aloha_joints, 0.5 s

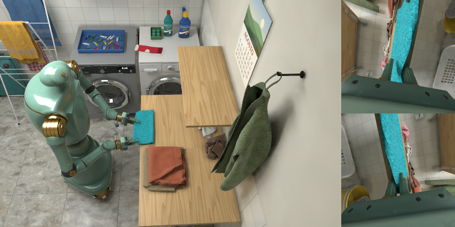R joints 6 25 -44 102 -53 -34 3, 484 -111 860, 95 26 -18, 17 4 98, 8. L joints 13 21 -55 99 -48 -46 6, 483 50 866, 95 -26 -18, -17 5 -98, 26. Torso joints 365. Base. Camera 615 -1070 2450, 6 60 -80, 100 -6 3
[0.233, 0.363, -0.962, 1.726, -0.846, -0.805, 0.098, 0.24, 0.102, 0.441, -0.761, 1.776, -0.919, -0.595, 0.046, 0.07, 0.365, 0.000, 0.000, 0.000]

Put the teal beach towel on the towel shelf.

[0.209, 0.528, -0.918, 1.795, -0.852, -0.743, 0.173, 0.24, 0.101, 0.439, -0.760, 1.772, -0.925, -0.593, 0.049, 0.06, 0.366, 0.000, 0.000, 0.000]
